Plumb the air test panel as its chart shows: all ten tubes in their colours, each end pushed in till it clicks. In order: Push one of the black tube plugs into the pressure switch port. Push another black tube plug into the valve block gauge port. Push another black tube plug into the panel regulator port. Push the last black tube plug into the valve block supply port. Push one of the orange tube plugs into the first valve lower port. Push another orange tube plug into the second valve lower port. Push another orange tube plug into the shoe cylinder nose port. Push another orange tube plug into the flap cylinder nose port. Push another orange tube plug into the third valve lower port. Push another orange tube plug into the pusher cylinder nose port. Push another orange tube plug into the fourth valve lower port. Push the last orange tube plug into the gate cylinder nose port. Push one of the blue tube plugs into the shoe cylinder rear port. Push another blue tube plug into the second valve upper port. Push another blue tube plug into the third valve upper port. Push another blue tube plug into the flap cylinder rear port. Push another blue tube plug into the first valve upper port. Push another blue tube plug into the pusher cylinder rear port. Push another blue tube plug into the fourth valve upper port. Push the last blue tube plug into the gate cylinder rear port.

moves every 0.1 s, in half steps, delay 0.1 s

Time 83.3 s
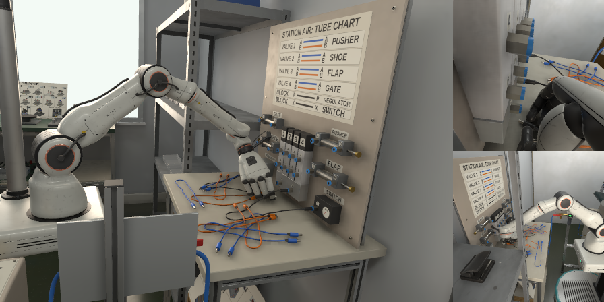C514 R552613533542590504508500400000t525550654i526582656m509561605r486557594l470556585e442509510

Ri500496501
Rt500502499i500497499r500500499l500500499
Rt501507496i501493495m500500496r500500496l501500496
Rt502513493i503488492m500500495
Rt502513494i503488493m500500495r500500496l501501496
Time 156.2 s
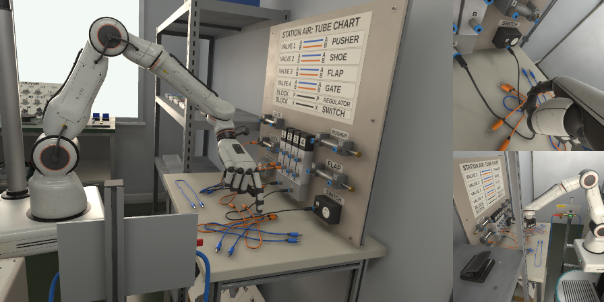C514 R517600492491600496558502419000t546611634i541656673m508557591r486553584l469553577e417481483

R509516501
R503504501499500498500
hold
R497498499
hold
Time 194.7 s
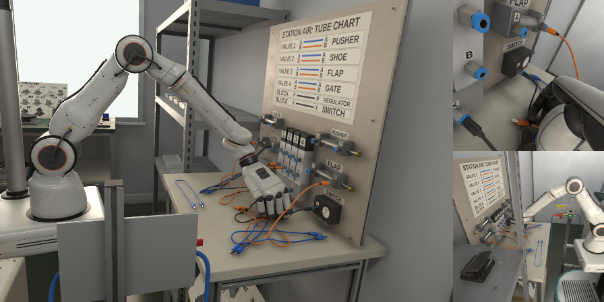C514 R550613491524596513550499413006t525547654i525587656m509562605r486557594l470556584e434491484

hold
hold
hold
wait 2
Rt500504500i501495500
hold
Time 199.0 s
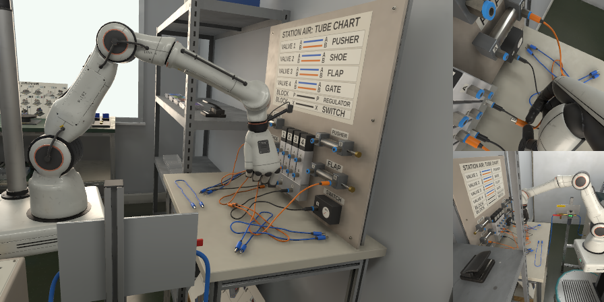C514 R541582511502570571522569431000t524554655i526579657m509564590r486561580l469559572e430487474

R535498523520500501500
R528508513511500500500
R518510508506502500500
R510506505
R503502501
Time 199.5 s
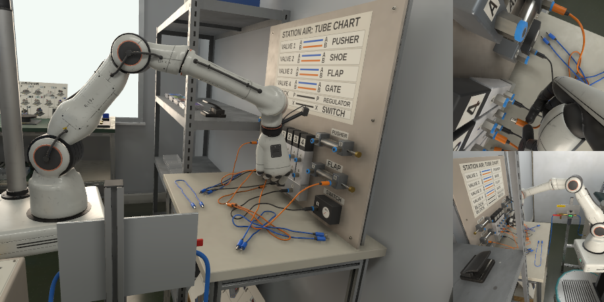C514 R549583517501560580519578441000t524554655i526579657m509564589r486561580l469559572e437491474

hold
hold
hold
hold
R501494504500500504500t503518490i504482489
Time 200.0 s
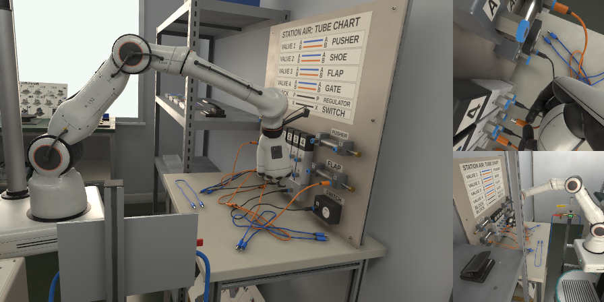C514 R549583517502560580519578441000t524554655i526579657m509564589r486561580l469559572e437491474

R505492507497500508500t503519489i504481488
R504494505498500505500
hold
hold
hold
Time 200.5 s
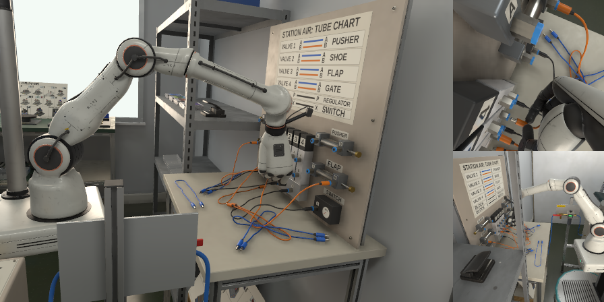C514 R550582518500561579516578440000t524554655i526579657m509564589r486561580l469559572e439493475

hold
hold
hold
hold
hold
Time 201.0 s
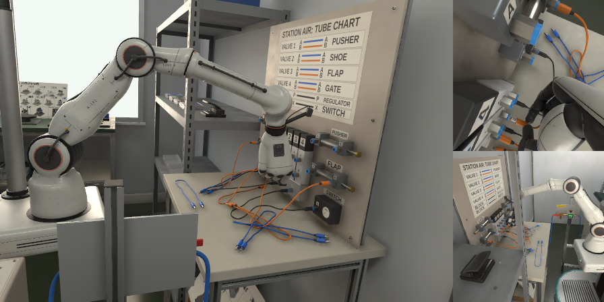C514 R550582518500561579516578440000t524554655i526579657m509564589r486561580l469559572e439493475

hold
R502498499
R504498500
R504498500
R503498501
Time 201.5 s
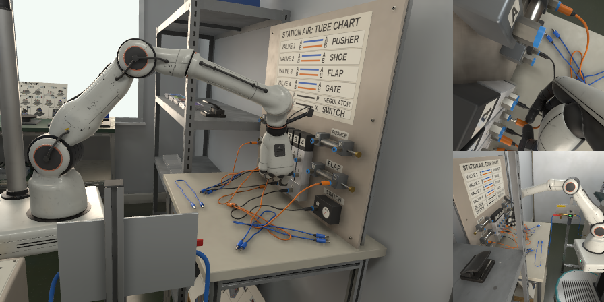C514 R551582518500561579516578440000t524554655i526579657m509564589r486561580l469559572e440494475

R503498501
R505498502
hold
R505496502500500500500
hold
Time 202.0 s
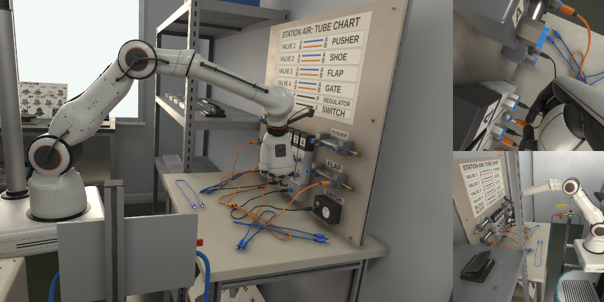C514 R552582518500561579516578440000t523554655i526579657m509564589r486561580l469559572e441495475

hold
R497496499
R492496497
hold
R496498500
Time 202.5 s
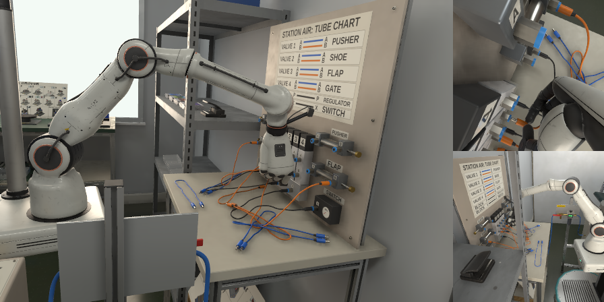C514 R551582518500561579516578440000t524554655i526579657m509564589r486561580l469559572e440494475

hold
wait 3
R496498500
hold
hold
hold
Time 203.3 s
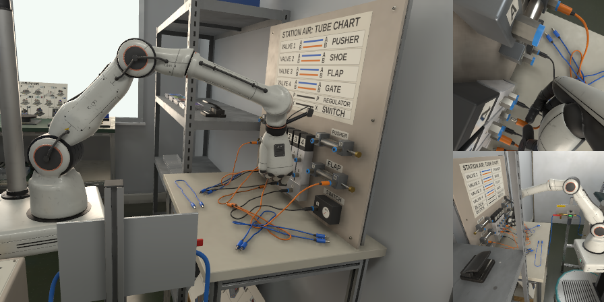C514 R551582518500561579516578440000t524554655i526579657m509564589r486561580l469559572e440494475

hold
R498498501498498505500
R496498501497496510500
hold
hold
hold
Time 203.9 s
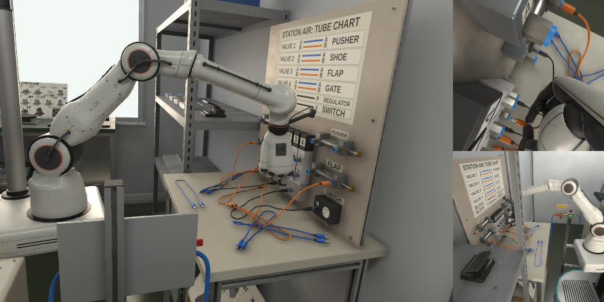C514 R550582518496562578514578439000t524554655i526579657m509564589r486561580l469559572e442496475

R502500499
hold
R502500499
R502498499
R503498501
